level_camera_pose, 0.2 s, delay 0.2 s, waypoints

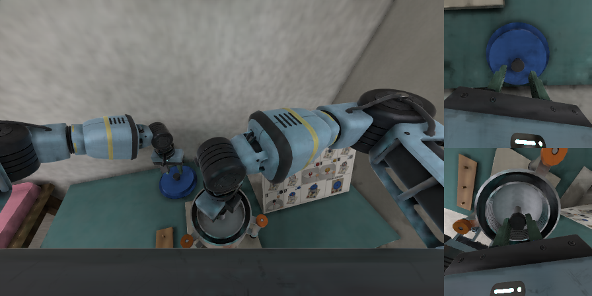R -2 412 152, 0 100 1, 63 -1 78, 32. L -208 544 361, 0 100 0, -100 0 2, 47. Base. Camera 636, 0 74 67, 100 0 0
R499603288500600501563499578032 L448636340500600500400500502047 B500500500

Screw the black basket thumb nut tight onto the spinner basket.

R499603288500600501592500540000 L448636340500600500400500503047
